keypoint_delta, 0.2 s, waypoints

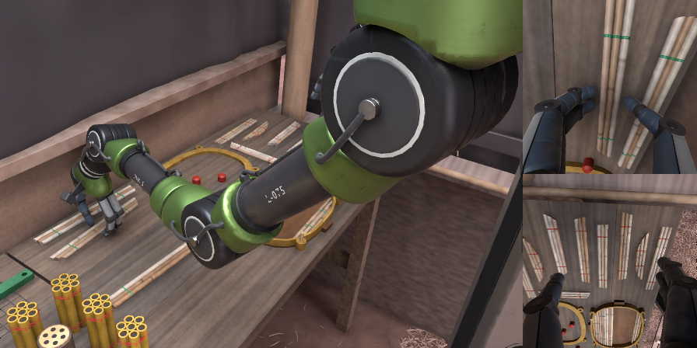R 250 513 1254, 0 100 0, 90 0 -43, 126, tips 0 -75 146, 12 74 147, -12 74 147. L -325 657 821, 0 100 0, -88 0 47, 39, tips 0 28 146, 12 -28 147, -12 -27 147. Base. Camera 675, 3 53 85, 100 -5 0

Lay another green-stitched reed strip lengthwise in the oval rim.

L500504499504499498496499503t500500500i500499500m500500500 B500500500
